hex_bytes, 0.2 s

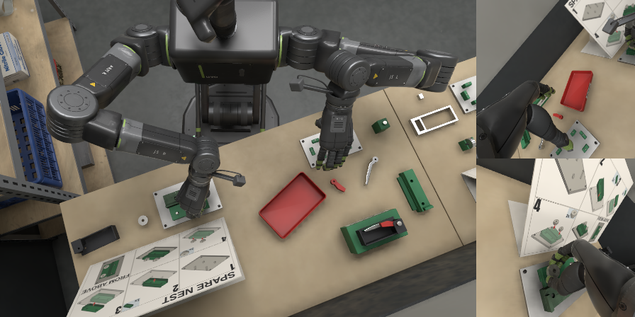R -110 959 91, 0 100 0, -43 0 -90, 20, tips 16 28 124, 24 63 126, 6 64 125, -10 43 56, -22 41 51. L 212 805 231, 0 100 0, -1 0 100, 96, tips 15 12 123, 21 -106 124, 4 -106 125, -13 -107 122, -28 -104 102. Base. Camera 1009, 0 97 23, 100 0 0

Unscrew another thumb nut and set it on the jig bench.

8008008007EC7F77E8F218008347DA8037D97E77F77E87F3800800800800800800800800800800800800000800800800800800800800800800800800800800800800800800800
